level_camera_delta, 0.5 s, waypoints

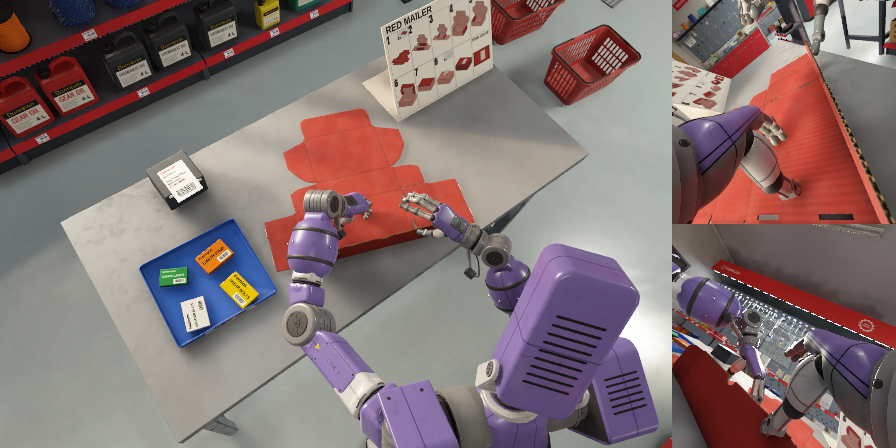R 265 1110 557, -71 58 41, -50 -82 29, 96, tips 15 -10 122, 21 106 124, 4 106 125, -13 107 122. L 119 1218 594, 0 100 0, -82 0 -57, 67, tips 13 -6 124, 21 -88 125, 4 -88 125, -12 -90 122. Base. Camera 1235, 5 90 43, 100 -6 0

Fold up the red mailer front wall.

R495502514500500500500t497503500r500500500 L500511498499500500501t502500500i500500500m500500501r500500500 B500500500
